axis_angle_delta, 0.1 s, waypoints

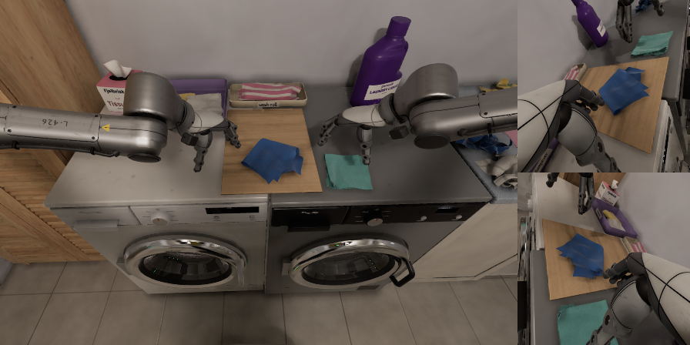R 598 -218 102, 0 0 -100, 66 75 0, 104, tips 9 -10 133, 25 112 135, 6 112 135, -11 112 131. L 580 102 105, 0 0 -100, -76 65 0, 104, tips 9 10 133, 25 -113 135, 6 -113 135, -12 -113 131. Base. Head 0 49. Camera 134 0 551, 66 0 -75, 0 -100 0

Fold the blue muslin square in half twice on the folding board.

right position: 0.2 1.3 -0.2; rotation: -0.09 0.53 0.84 0.5; gripper: 9.8; thumb: 0.0 0.6 0.1; index: 0.0 -0.2 0.0; middle: 0.0 -0.1 0.0; ring: 0.0 -0.5 0.0
left position: 0.2 0.2 -0.1; rotation: 0.01 0.04 1.00 1.5; gripper: 9.6; thumb: 0.0 -0.8 0.2; index: 0.0 0.4 0.1; middle: 0.0 0.3 0.0; ring: 0.0 0.7 0.0
base: -0.1 0.0 0.0
head: 0.3 0.4
